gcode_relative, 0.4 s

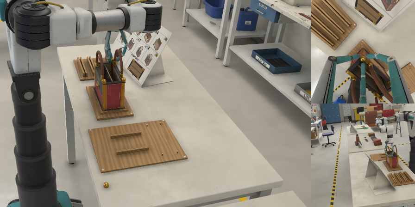R 421 217 160, 0 0 -100, 13 -99 0, 26, tips 0 -19 199, 17 9 199, -17 10 199. Base. Camera -138 -1256 909, 41 75 -53, 90 -43 8

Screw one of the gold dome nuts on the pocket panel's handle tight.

G91 G1 X0.2 Y-0.4 Z0.2 A0.0 B-0.1 C5.7 S15.1
M100 (thumb) 0.0 4.7 0.0
M100 (index) -3.0 -2.0 0.0
M100 (middle) 2.7 -1.9 0.0
